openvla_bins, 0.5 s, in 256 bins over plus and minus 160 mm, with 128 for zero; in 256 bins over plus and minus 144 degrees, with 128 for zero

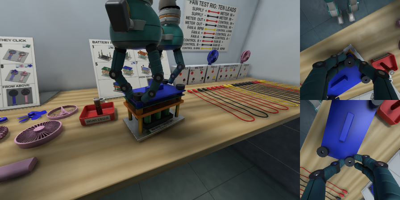R 51 -73 340, -1 91 42, -85 -23 48, 21, tips 0 -21 145, 12 17 146, -12 18 146. L -26 -15 221, 0 91 42, -99 -7 15, 18, tips 0 19 146, 12 -17 147, -12 -17 147. Head -6 25. Camera 202, 0 -91 -42

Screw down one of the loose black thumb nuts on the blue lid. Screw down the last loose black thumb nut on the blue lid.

128 128 128 128 173 149 3 128 139 125 128 124 126 128 123 126 128 127 128 128 173 149 3 128 120 125 128 133 126 128 134 125 128 128
